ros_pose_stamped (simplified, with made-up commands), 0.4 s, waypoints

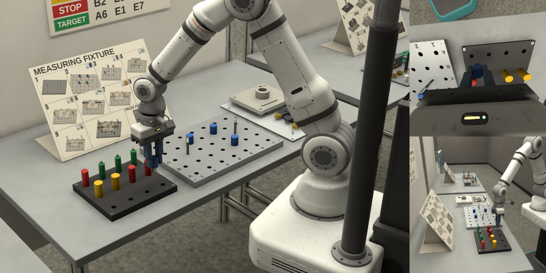R 521 98 100, -1 1 -100, 26 97 1, 23. Camera -390 1185 949, 49 -72 -48, -83 -56 0
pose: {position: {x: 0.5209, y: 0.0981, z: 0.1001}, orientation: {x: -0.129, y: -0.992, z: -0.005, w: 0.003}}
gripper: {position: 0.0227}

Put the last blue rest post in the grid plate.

pose: {position: {x: 0.4931, y: -0.0551, z: 0.0838}, orientation: {x: -0.129, y: -0.992, z: -0.001, w: 0.004}}
gripper: {position: 0.0000}
